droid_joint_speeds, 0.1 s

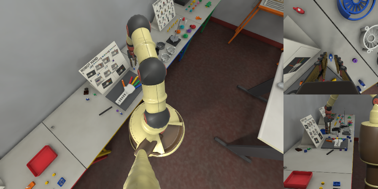R joints 36 39 32 71 0 38 1, 562 -384 63, 0 0 -100, -60 -80 0, 26. Torso joints 255. Camera 17 140 974, 26 -31 -91, -77 -64 0

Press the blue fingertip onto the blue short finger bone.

[0.00, 0.02, 0.00, -0.01, -0.01, 0.00, -0.01, 0.80, 0.000]
